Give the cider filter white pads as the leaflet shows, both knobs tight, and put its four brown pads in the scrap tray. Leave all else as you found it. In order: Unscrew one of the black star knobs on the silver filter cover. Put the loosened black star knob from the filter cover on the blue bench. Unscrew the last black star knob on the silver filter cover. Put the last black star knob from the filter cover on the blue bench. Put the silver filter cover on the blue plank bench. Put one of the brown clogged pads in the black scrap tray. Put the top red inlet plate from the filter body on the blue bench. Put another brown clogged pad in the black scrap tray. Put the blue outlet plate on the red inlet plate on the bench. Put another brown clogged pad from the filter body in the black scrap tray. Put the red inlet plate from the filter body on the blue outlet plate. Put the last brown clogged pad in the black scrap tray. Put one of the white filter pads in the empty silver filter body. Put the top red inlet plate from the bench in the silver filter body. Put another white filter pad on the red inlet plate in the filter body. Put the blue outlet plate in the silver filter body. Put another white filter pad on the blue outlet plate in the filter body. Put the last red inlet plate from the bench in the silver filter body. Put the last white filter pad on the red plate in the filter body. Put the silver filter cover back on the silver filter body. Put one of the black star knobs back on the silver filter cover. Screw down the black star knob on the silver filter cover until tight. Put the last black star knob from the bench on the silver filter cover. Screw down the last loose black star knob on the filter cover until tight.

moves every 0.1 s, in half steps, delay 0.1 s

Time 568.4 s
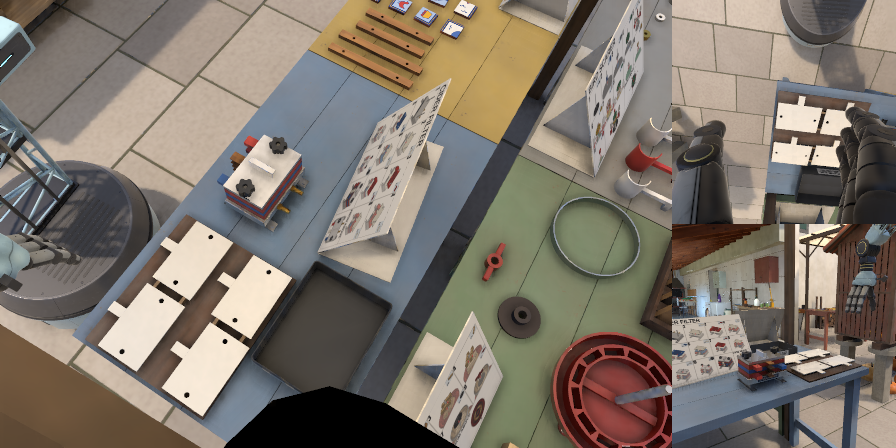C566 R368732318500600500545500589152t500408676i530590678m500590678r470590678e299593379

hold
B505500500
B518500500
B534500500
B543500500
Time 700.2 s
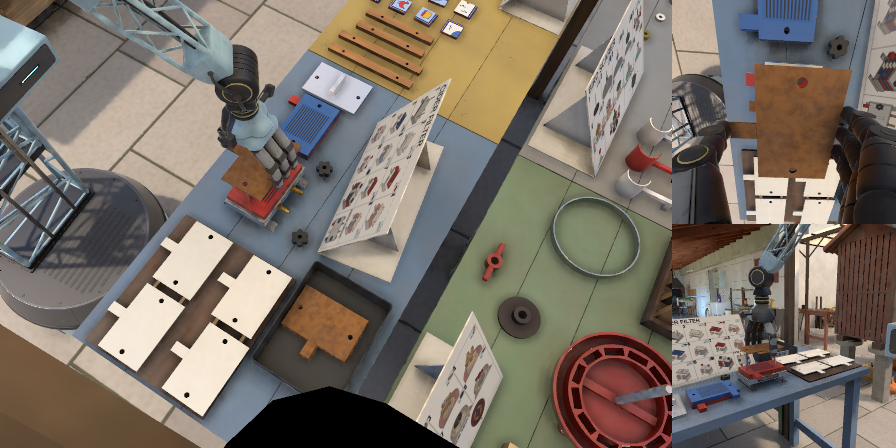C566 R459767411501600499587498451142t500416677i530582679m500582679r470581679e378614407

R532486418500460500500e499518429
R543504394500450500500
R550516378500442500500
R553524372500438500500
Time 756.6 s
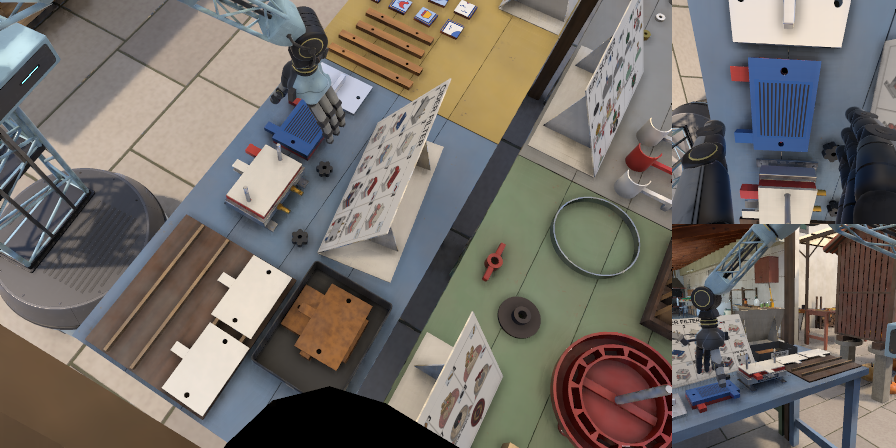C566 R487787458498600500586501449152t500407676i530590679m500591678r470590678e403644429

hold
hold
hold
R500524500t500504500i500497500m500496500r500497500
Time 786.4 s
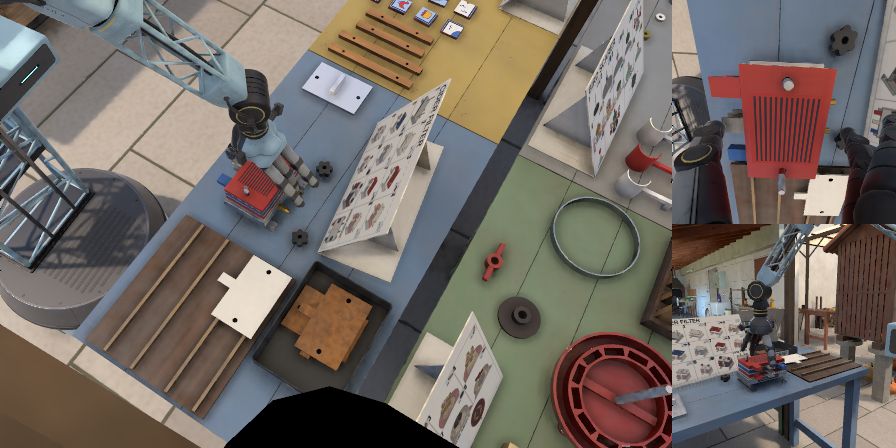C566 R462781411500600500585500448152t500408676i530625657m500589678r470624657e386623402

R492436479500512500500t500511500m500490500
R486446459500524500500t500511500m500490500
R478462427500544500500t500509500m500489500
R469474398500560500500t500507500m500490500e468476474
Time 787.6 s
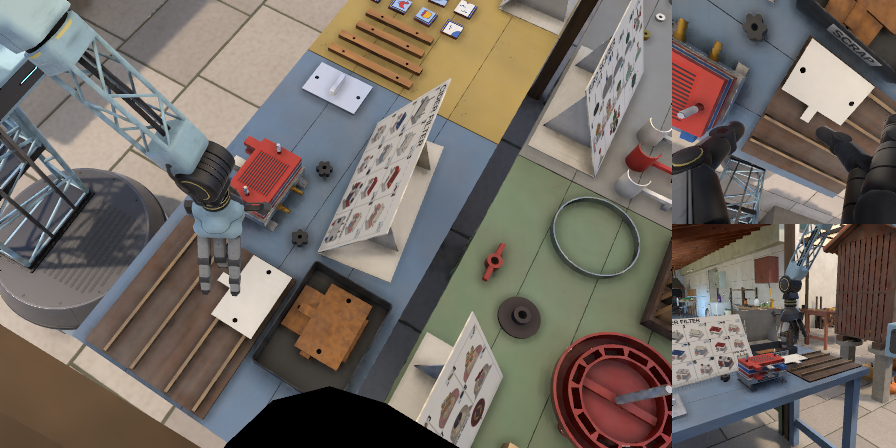C566 R446778359499600498481498402091t500437676i530625657m500551678r470624657e380621391

R482570443496554500500t500509500m500488487
R488550464496536500500t500509500m500490485
R495526482498518499500t500509499m500490489
Rt500510495m500492495
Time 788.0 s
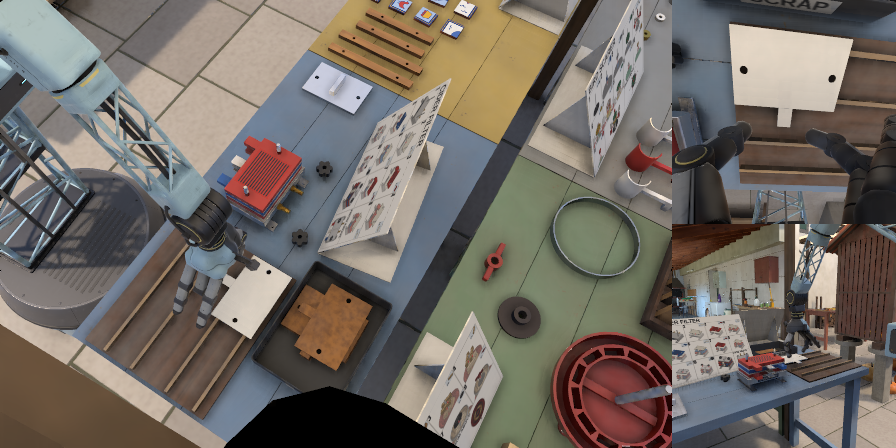C566 R442791349497600497448496414066t500446676i530625657m500535663r470624657e386629388

Rt500511490m500497499
Rt500511486m500497500
Rt500511486
Rt500510490
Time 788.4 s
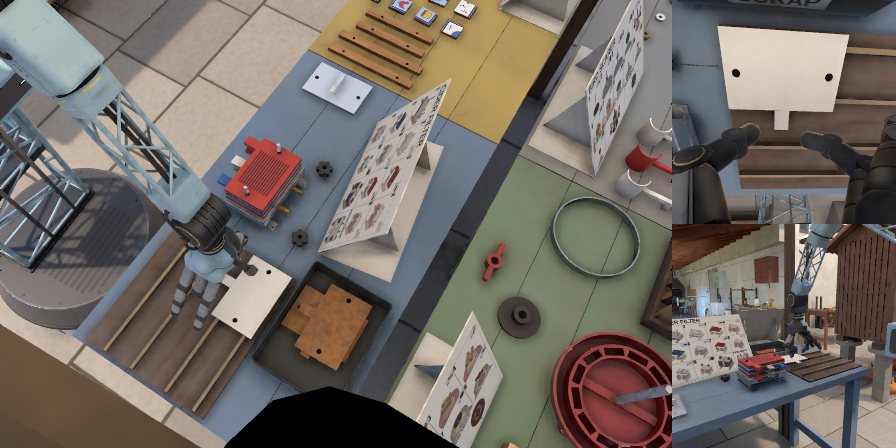C566 R442791349498600497448496415048t500459668i530625657m500530660r470624657e386629388

Rt500506497m500499499
Rt500499504i500497503m500493497r500497502
Rt500494504i500499500m500499500r500501500
Rt500498499
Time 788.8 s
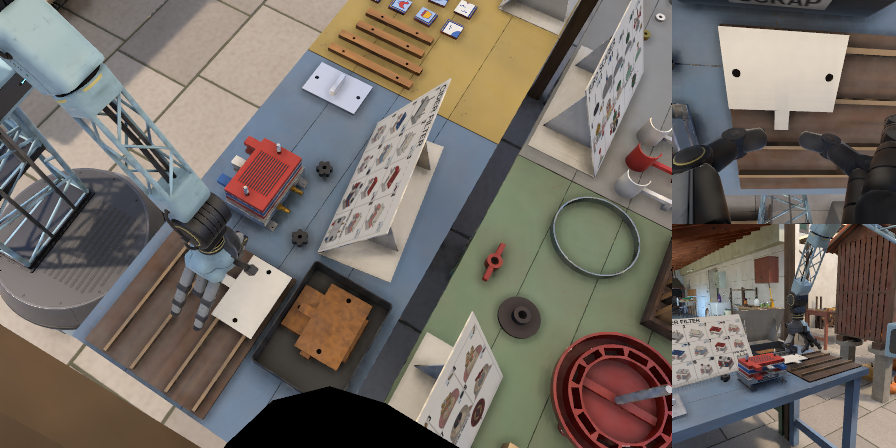C566 R442791349498600497448496415036t500466660i530624657m500526659r470623658e386629388

Rt500502497i500501499
R500502500t500504497
R501522498m500501500
R502544496t500503499i500503497
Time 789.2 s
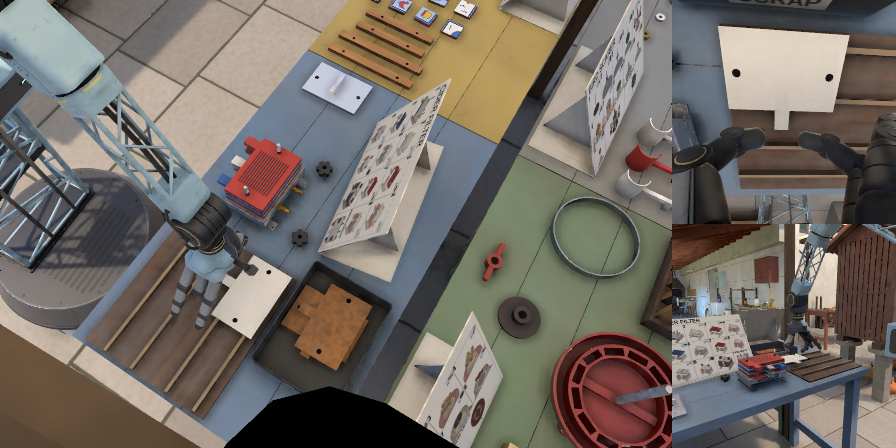C566 R443791349498600497448496415038t500466658i530622659m500527660r470625657e387630388

R501552498t500503500i500503498
R500544500
R499534502i500502498
R498530499
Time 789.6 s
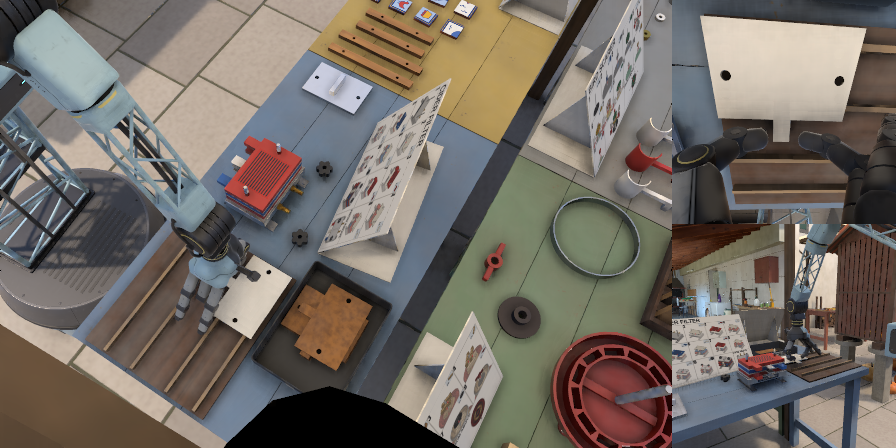C566 R443801348498600497448496415036t500469658i530624657m500528660r470625657e391636386

R500520500
hold
hold
hold
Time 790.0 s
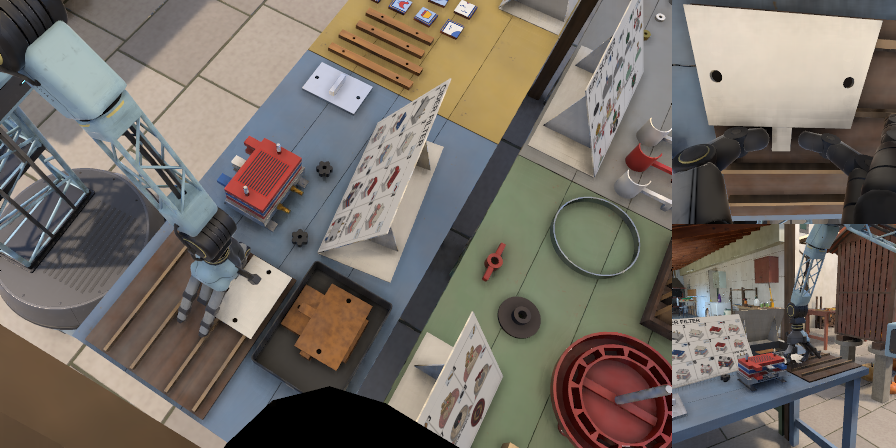C566 R443804348498600497448496415035t500469658i530625657m500528660r470625657e392638386

hold
Rt500503500m500497500
Rt500505500m500495500
hold
Rt500504499m500495500
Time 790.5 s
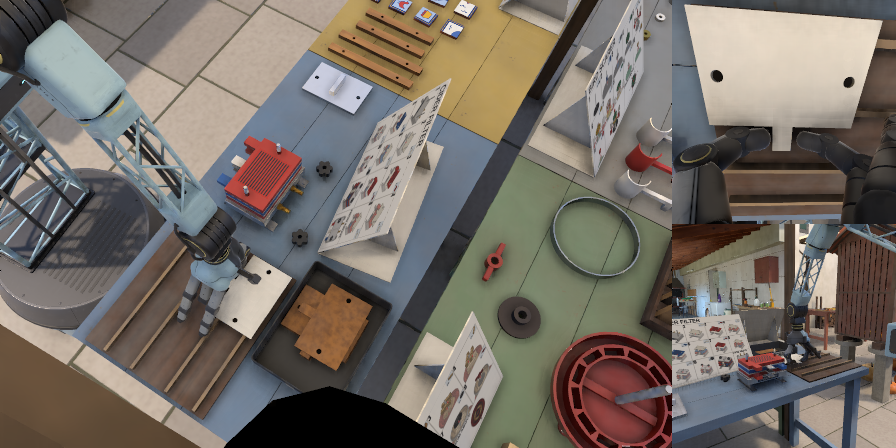C566 R443804348498600497448496415028t500473658i530625657m500524660r470625657e392638386

Rt500503499m500495500
Rt500503500m500495500
Rt500503500m500495500
Rt500504500m500495500
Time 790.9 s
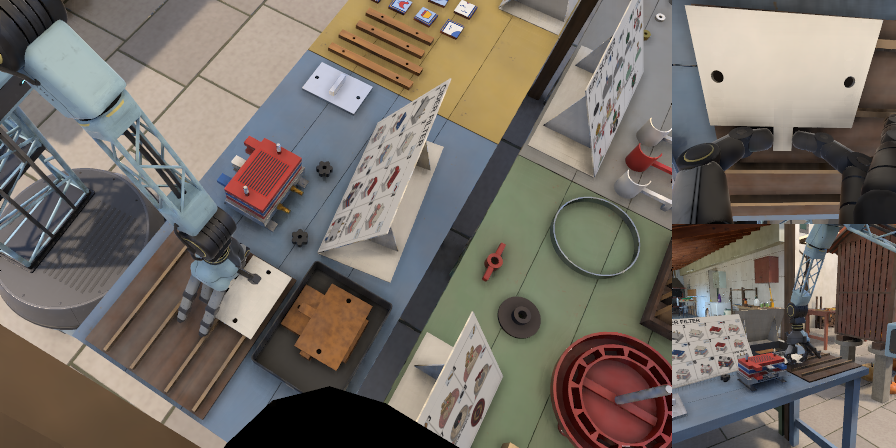C566 R443804348498600497448496415021t500476658i530625657m500519660r470625657e392638386

Rt500503498i500498502m500494497r500498502
Rt500507495i500493506m500487492r500494505
Rt500511493m500480488r500493506
Ri500493506m500482490r500492506
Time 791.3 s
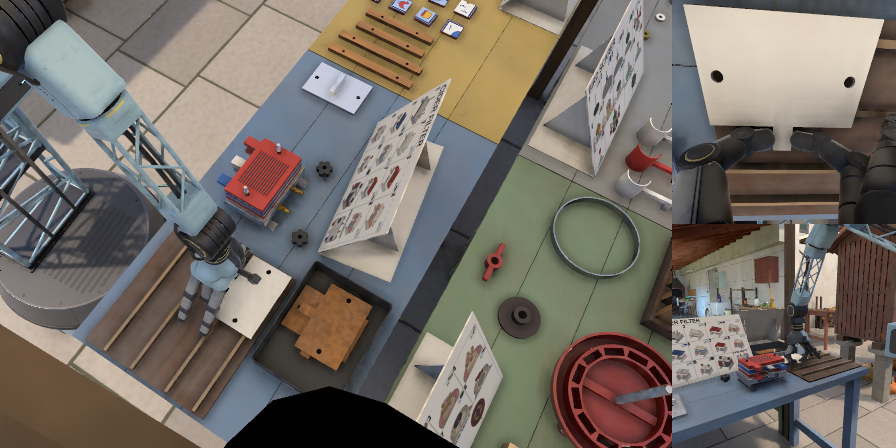C566 R443804348498600497448496415016t500478657i530620661m500517659r470620661e392638386

R500496500t500509497i500492506m500485493r500492506
R498484499t500506498i500492506m500488495r500492506
R498466499t500503500i500495504m500492497r500492505e484476502
R500442500t500501500i500497502m500497499r500494504e475462506
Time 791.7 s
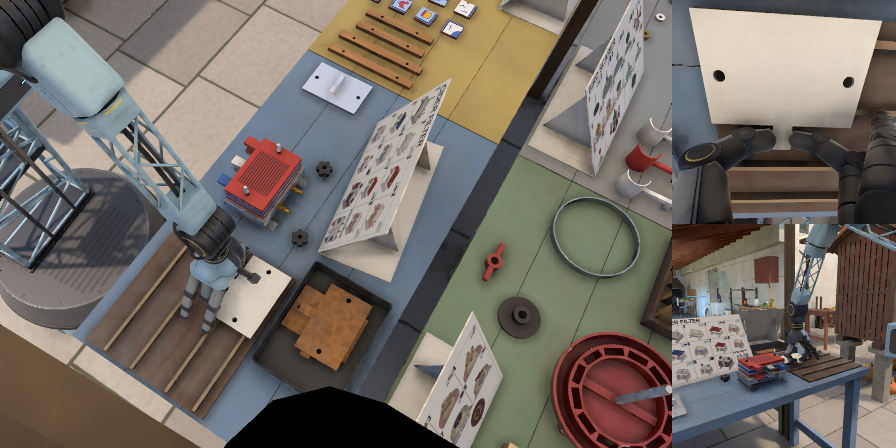C566 R443801348498600497448496415014t500478657i530612667m500516660r470611667e390635386

R500434500i500501499r500499500e471456511
R500442500i500505496r500504498
R498462499i500503497r500506496
R500482500
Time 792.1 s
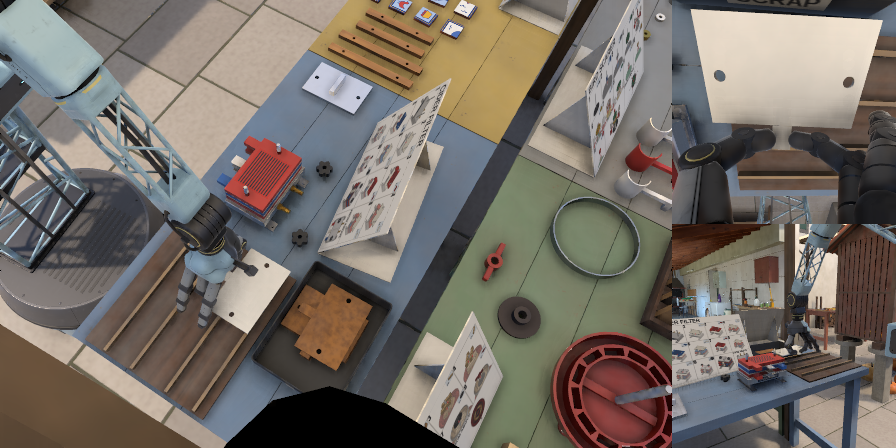C566 R443790348498600497448496415014t500478657i530615665m500516660r470612667e385628388

R500496500
hold
Ri500501499r500502499
R498498504
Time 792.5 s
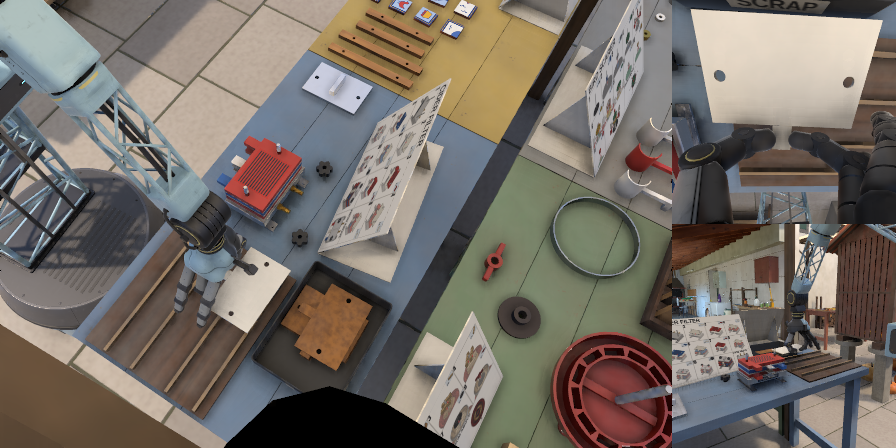C566 R443789348498600497448496415014t500478657i530614665m500516660r470615665e385628388

R501480527
R502460558
R505436592501500498500
R504426614
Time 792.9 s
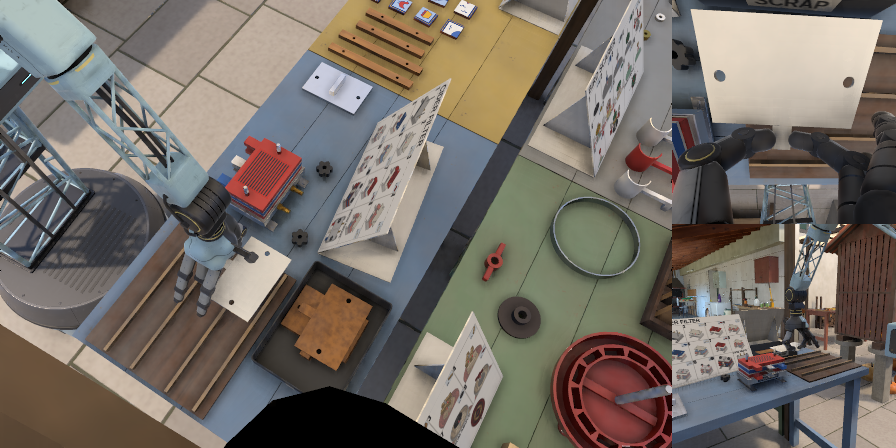C566 R443782358498600497448497415014t500478657i530615664m500516660r470616664e382621396

R508422624503500499500
R510428629
R510442634504498500500
R508458638e474468563
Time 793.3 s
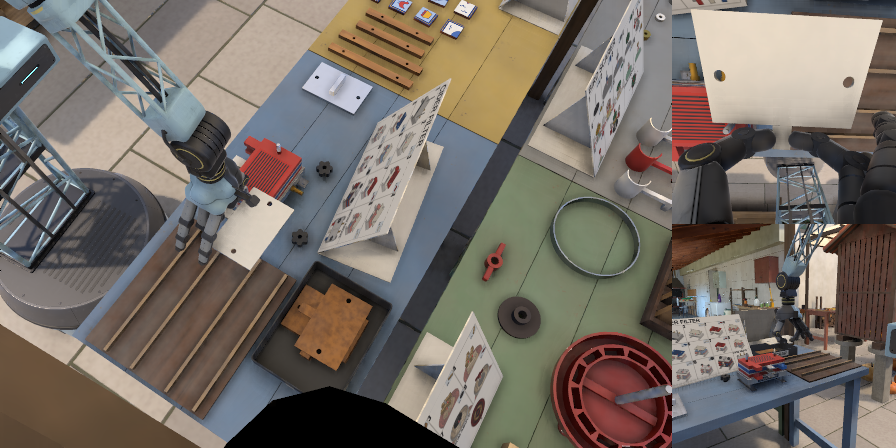C566 R445768384500600498448498415014t500478657i530615664m500516660r470616664e375610412

R508478639
R508496639503500499500
R507516621
R507528593503500499500
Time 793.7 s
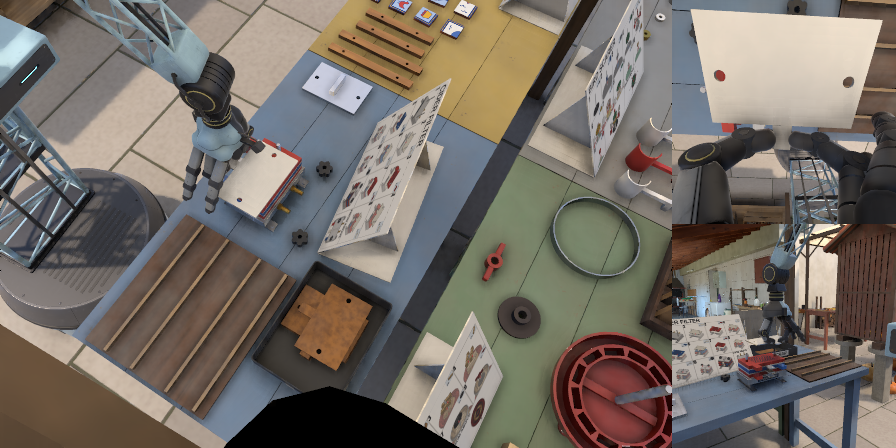C566 R446766409500600500448500414014t500478658i530615664m500516660r470616664e373608422

R504538554
R501540527
R499528508
hold
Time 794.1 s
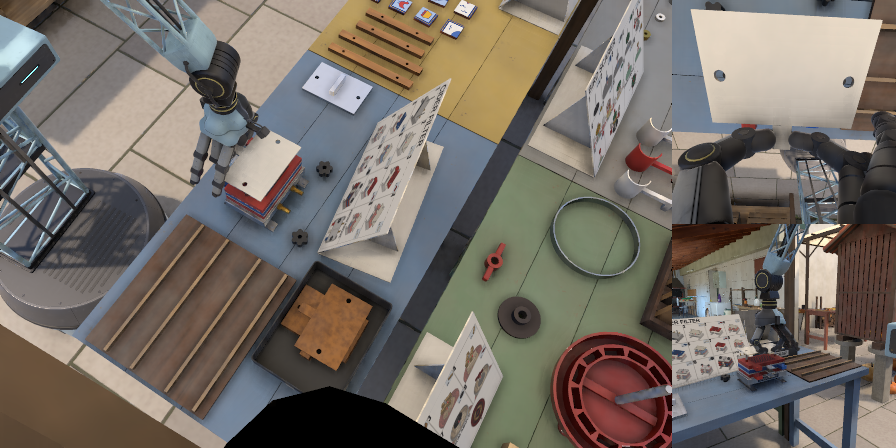C566 R447773419500600500448500415014t500478658i530615664m500516660r470616664e378612428

hold
R501498498
hold
hold
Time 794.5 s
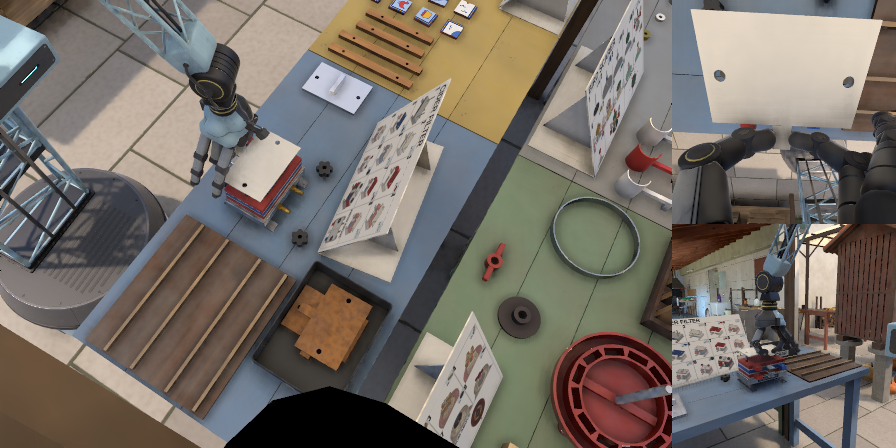C566 R447774419500600500448500414014t500478658i530615664m500516660r470616664e378612428

R500502500
R498506499
R498508499
R499508497
R500506500
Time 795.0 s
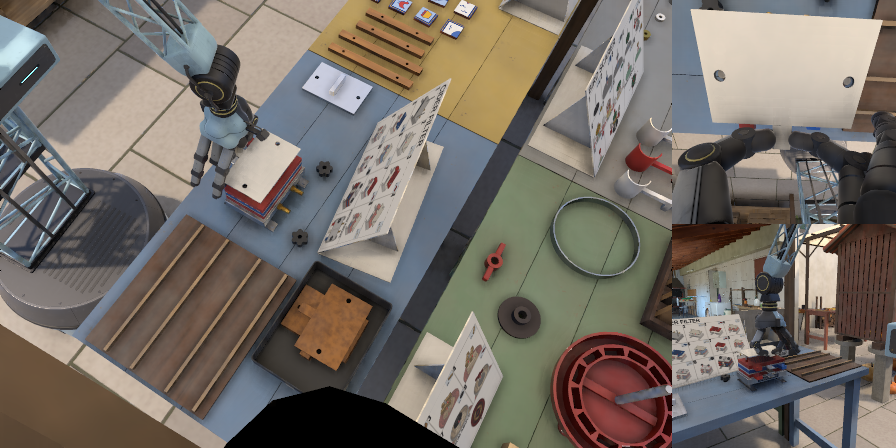C566 R447775419500600501448501414015t500478657i530615664m500516660r470616664e378612428

R500508500
Ri500501500m500497498
hold
hold
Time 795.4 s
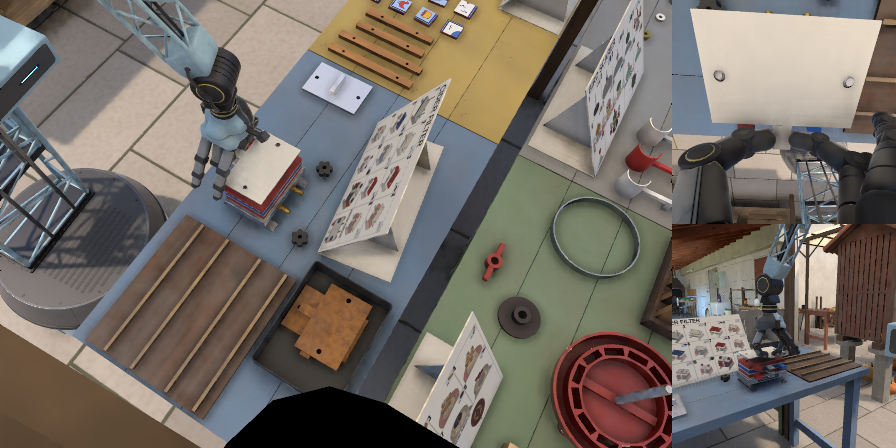C566 R447776419500600501448501414015t500478658i530616664m500516660r470616664e379613428

R500518500
R500534500
R498538499
R499526502
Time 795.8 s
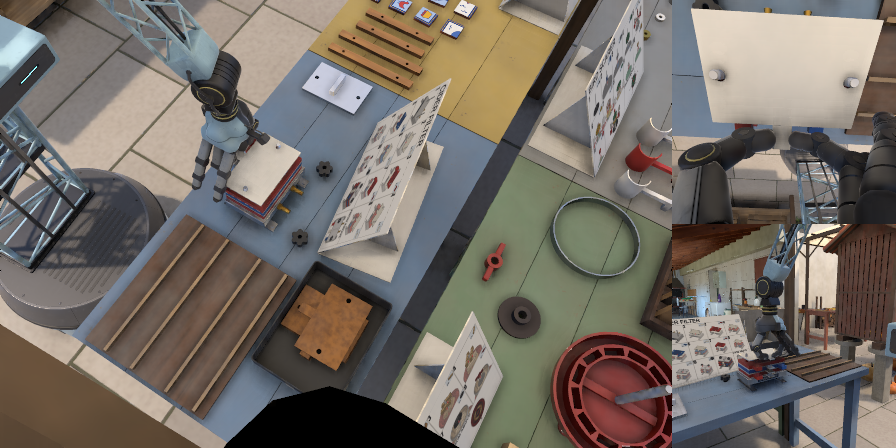C566 R447780419500600501448500414015t500478657i530616664m500516660r470616664e382616428

R497512501
hold
hold
hold
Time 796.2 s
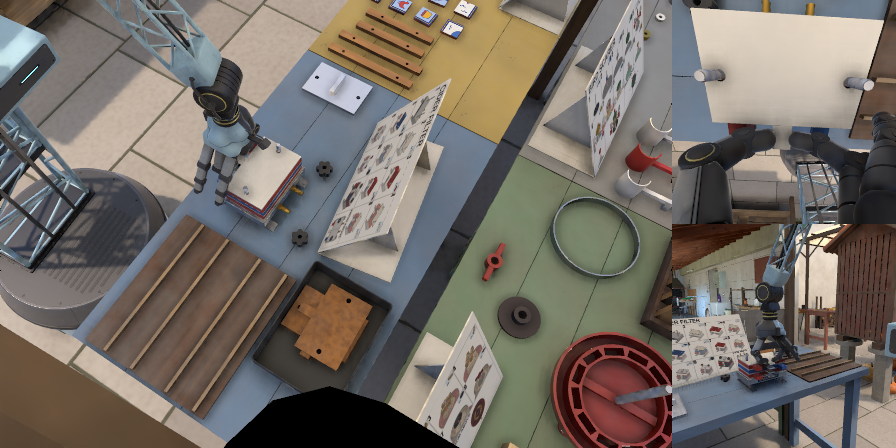C566 R447783419500600501448501414015t500478657i530616664m500516660r470616664e383617428

Rm500499499
R500498500t500501500m500500501
Rt500499500m500501500
R500496500
Rt500498500m500502500
R498492499t500498500m500502500
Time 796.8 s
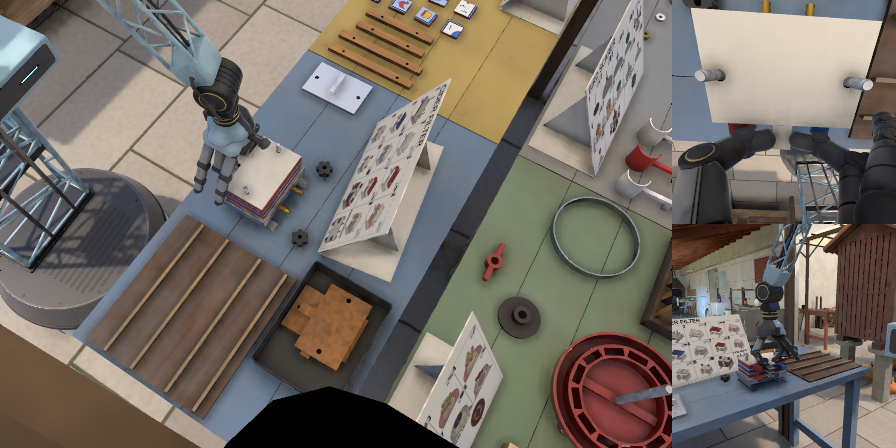C566 R447783419500600501448500414016t500477658i530616664m500516660r470616664e383617428

R498474499t500494501i500501500m500506500r500501500
R497452501t500490500i500504497m500510500r500504496
R499446502t500489500i500506495r500506495
R499454502t500495500i500506495m500506500
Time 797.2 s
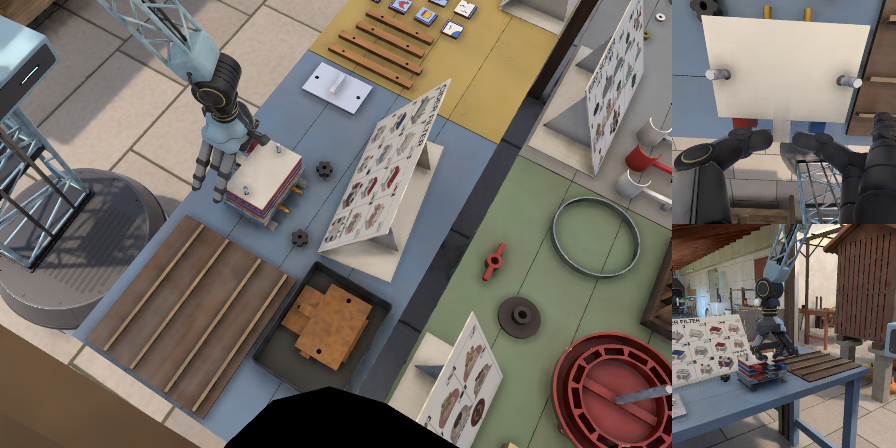C566 R446776419500600500448501414029t500471658i530618663m500524660r470617664e378612428

R500476500t500501500i500505496m500503500r500507494
Rt500502500
Rt500502500i500501499r500505496
R501500498r500504496
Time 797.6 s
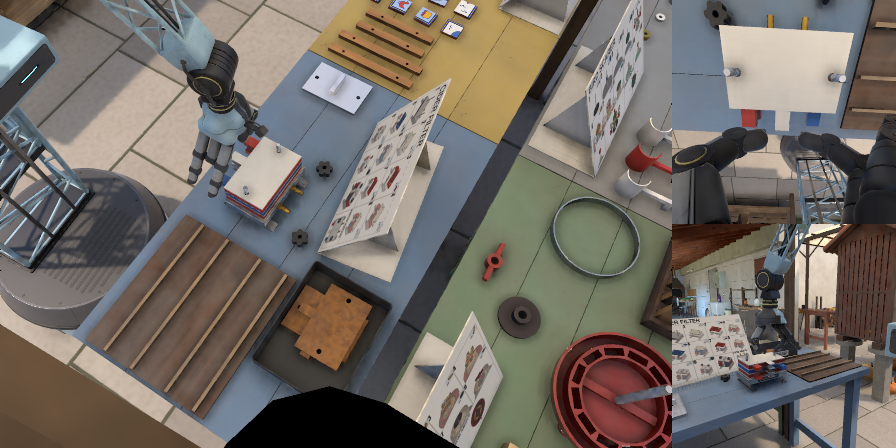C566 R446772419500600500448501414036t500469658i530624658m500528660r470621660e376610429

Rr500503497
Ri500502498
Rt500500501
Rt500493508i500498502m500506506r500496504
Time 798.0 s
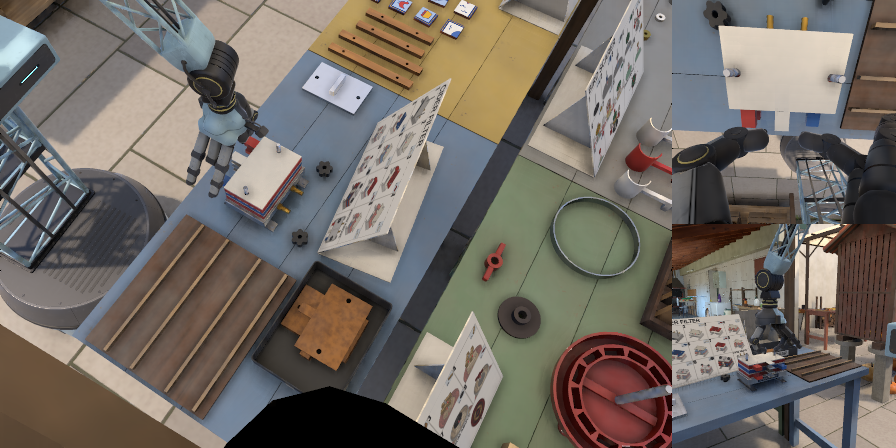C566 R446772419500600500448501414036t500469658i530623659m500528660r470624657e376611429

Rt500475518i500488509m500527517r500485511
Rt500452519i500476515m500549519r500473517
Rt500449512i500478514m500554511r500472517
Rt500464503i500485508r500479511
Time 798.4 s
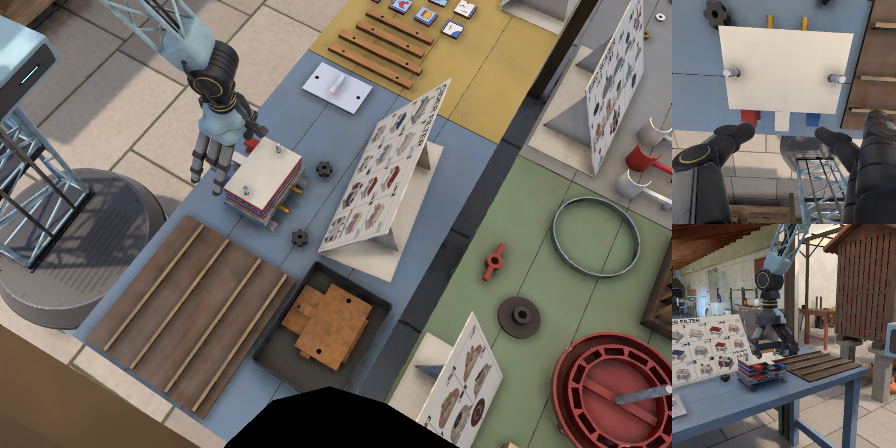C566 R446772419500600500448501414120t500430679i530602674m500573680r470602673e376611429

Rt500482498i500489504
Rt500490497i500492503m500505499
hold
R503498503500498500500t500500499i500497501m500499500r500498501
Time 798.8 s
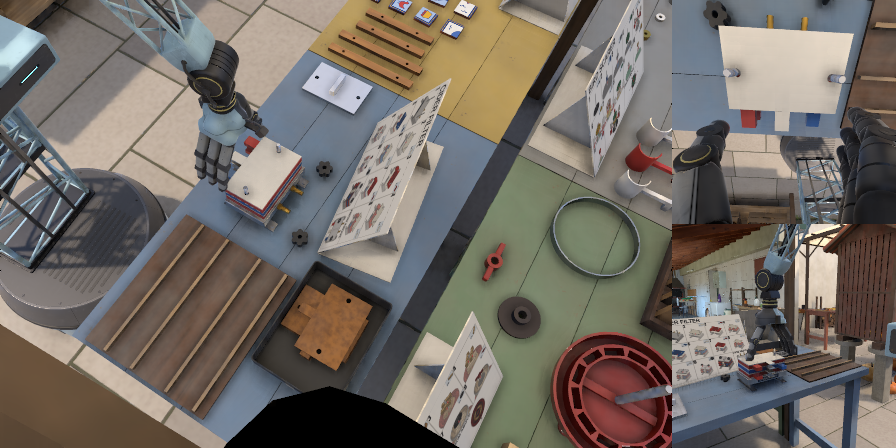C566 R446772419500600500448501414152t500410676i530591678m500590678r470591678e376611429

R521486527500484500500t500506500i500494500m500495500r500495500
R544474553499468502500t500510500i500491500m500491500r500491500e504506511
R568468583497452501500t500511500i500490500m500490500r500489500e513514519
R582472600497440501500t500509500i500490500m500489500r500490500e525526527
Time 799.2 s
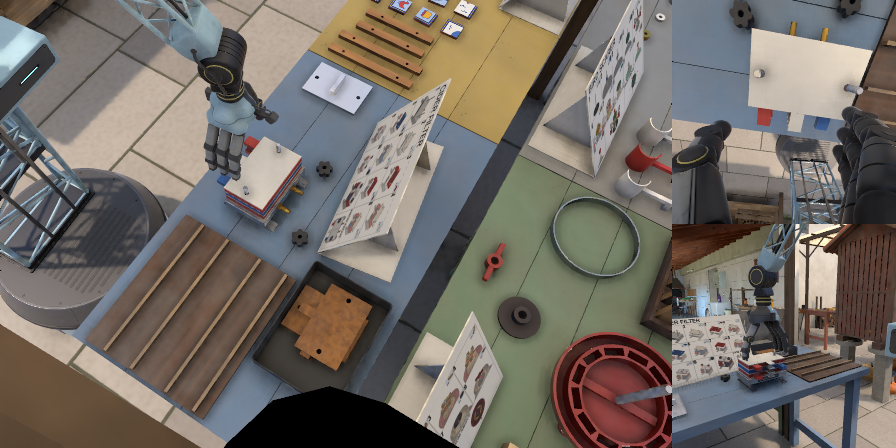C566 R454767428499600500466500406140t500418676i530582678m500581679r470582679e377612431

R592484612498434499500t500507500i500489500m500489500r500490500
R594498612498434499500t500506499i500489499m500490499r500489499
R591516611498434499500t500505499i500489499m500490499r500490499
R590528608498434499500t500505500i500489500m500489500r500490500
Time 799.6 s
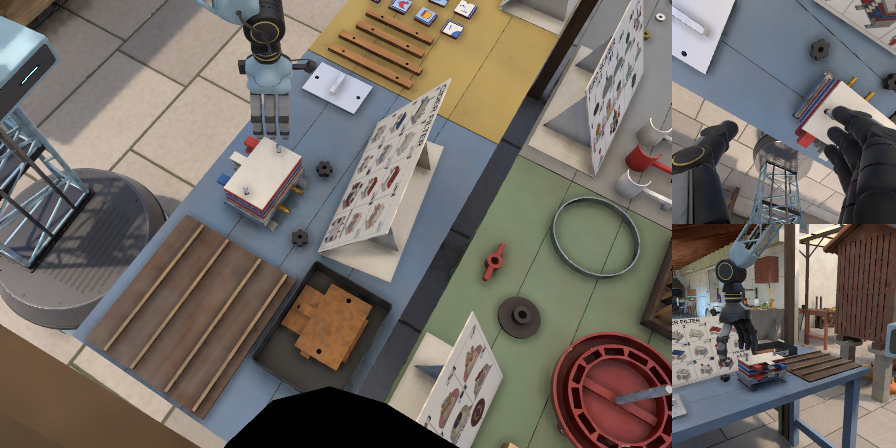C566 R472766451499600498512498401118t500426676i530568678m500568678r470568678e386621438

R588542607499436497500t500506500i500489500m500489500r500490500
R589552606499438497500t500508499i500489500m500488500r500489500
R587558605499438497500t500509500i500489500m500488500r500488500
R585558604499438497500t500509500i500489500m500488500r500488500
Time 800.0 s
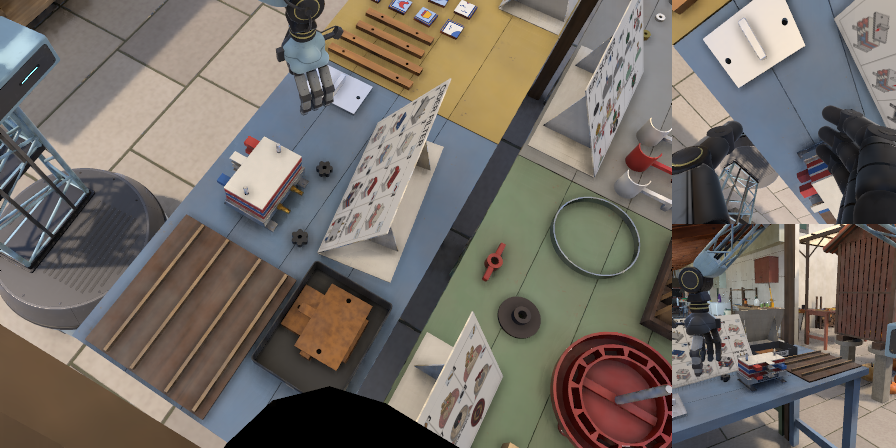C566 R488774470500600496549497413101t500433676i530557678m500556678r470558678e396635444

R582556600502440496500t500509500i500488500m500489500r500488500
R576552593502444496500t500510500i500488500m500489500r500488500
R559540573502456496500t500510500i500488500m500488500r500488500
R541528549500470496500t500510500i500488500m500488500r500488500
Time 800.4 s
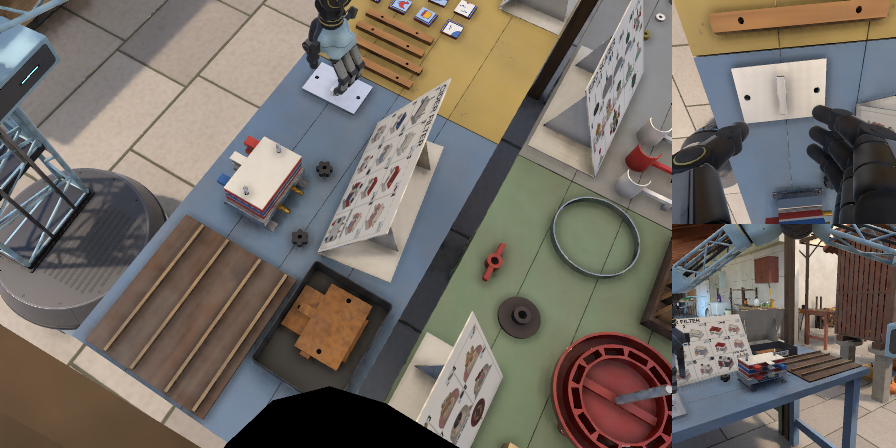C566 R505786491502600497582496443075t500444676i530542678m500542678r470542678e408664454

R521512522502484496500t500510500i500488500m500488500r500488500
R507504508502494496500t500511500i500490500m500495500r500490500
Rt500512500i500495500m500495500r500495500
Rt500512500i500497500m500497500r500497500
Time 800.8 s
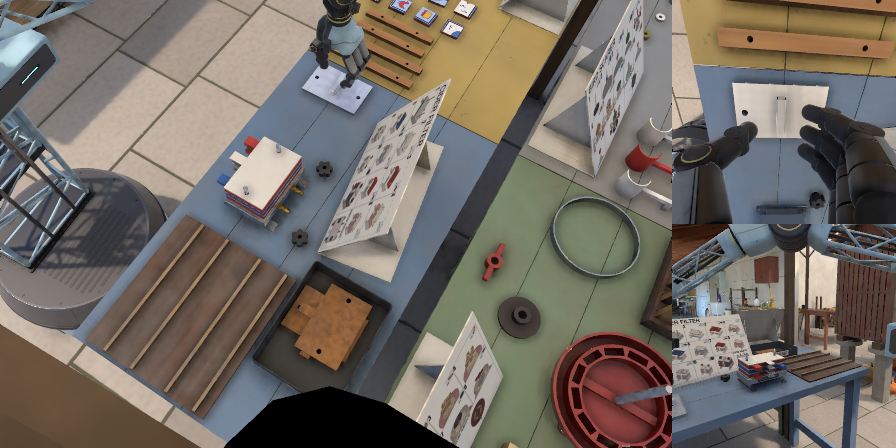C566 R508788494504600497586495449053t500455676i530530678m500532678r470530678e409668455

R498498499t500512500
Rt500501500m500499500
Rt500506498i500496499m500496499r500496499
Rt500502499i500500501m500499500r500499500
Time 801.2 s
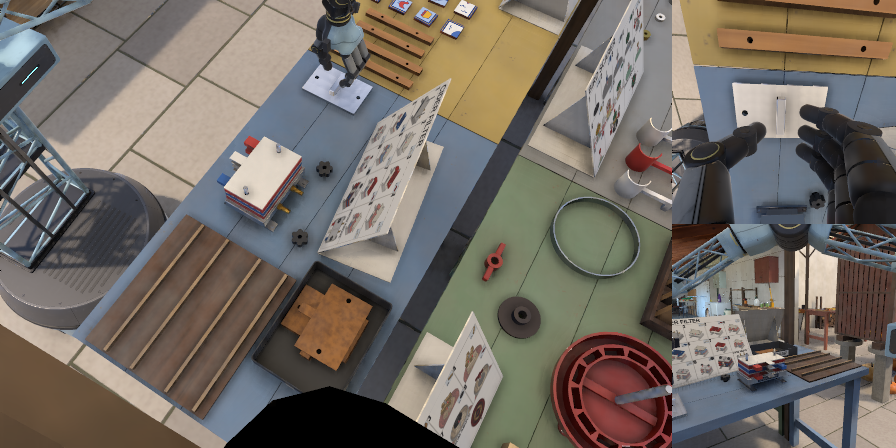C566 R508787494504600497586495449043t500463676i530528678m500529678r470528678e409667455

R500518500t500505500i500500501
R498542499500498500500t500504501i500502501
R497556501
R498548499t500506499i500497499m500497500r500497500
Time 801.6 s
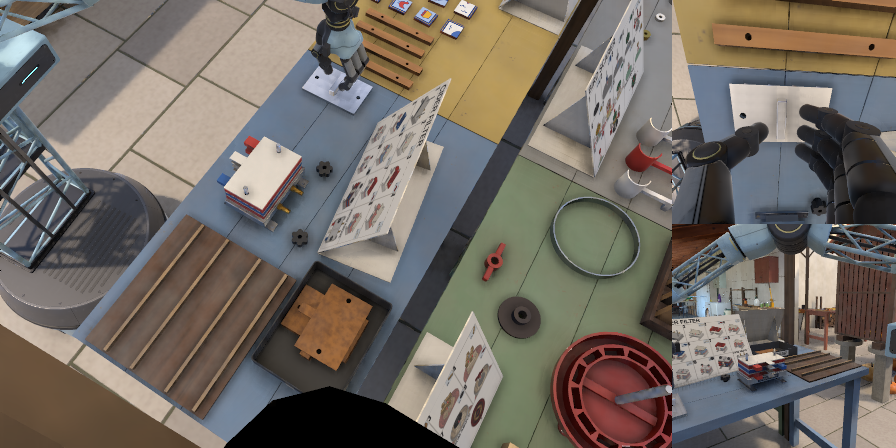C566 R508793494504600497586495449037t500467676i530528679m500528678r470528678e410670455

R498536499t500501500i500500499m500501500r500501500e508524497
R500530500m500501500e507522494
R500522500i500501500
hold
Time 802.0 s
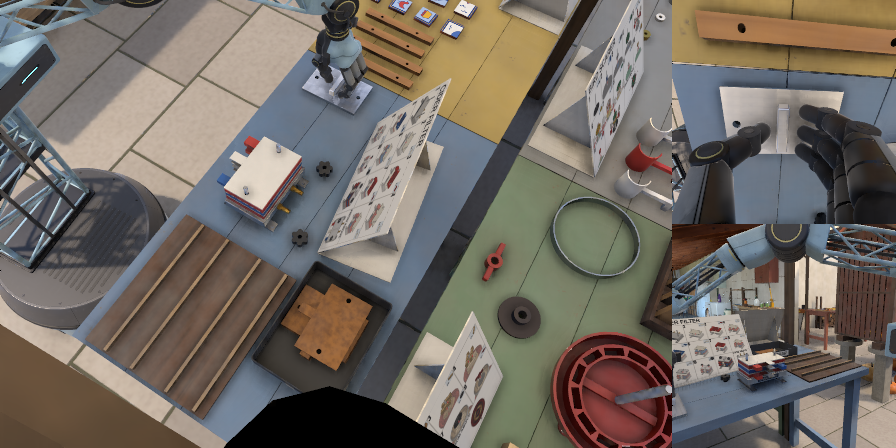C566 R508801494504600497586495449035t500470676i530528678m500528678r470528678e412676455

hold
Rt500500501
R500502500t500504500i500496500m500496500r500496500
Rt500505500m500495500r500495500
Rt500505500i500495500
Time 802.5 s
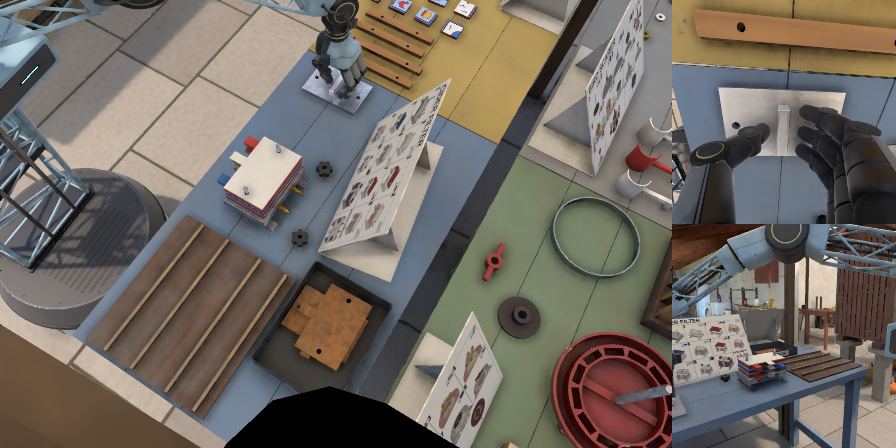C566 R508801494504600498586495449033t500471676i530527678m500527678r470527678e412676455

Rt500505500i500496500m500495500r500495500
Rt500505500i500496500m500495500r500495500
Rt500505500i500496500m500495500r500495500
Rt500505500i500496500m500495500r500495500
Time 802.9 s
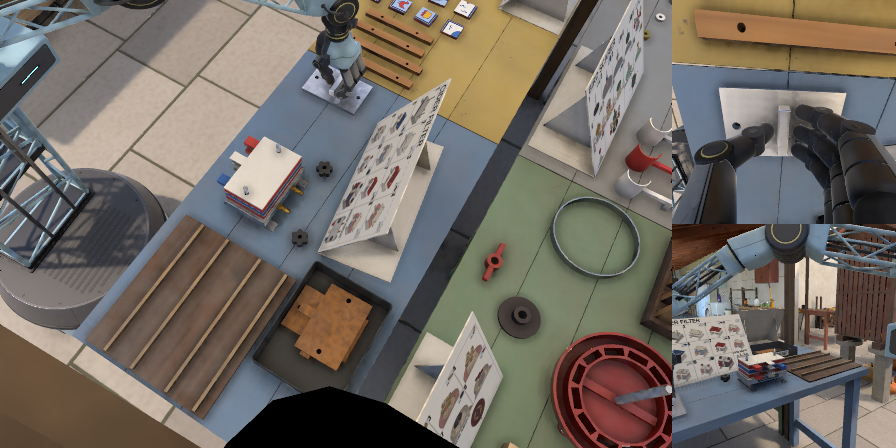C566 R508801494504600498586495449021t500476676i530521678m500520678r470520678e412676455

Rt500505500i500496500m500495500r500495500
Rt500505500i500496500m500495500r500495500
Rt500505500i500496500m500495500r500495500
Rt500499500i500496500m500499500r500499500
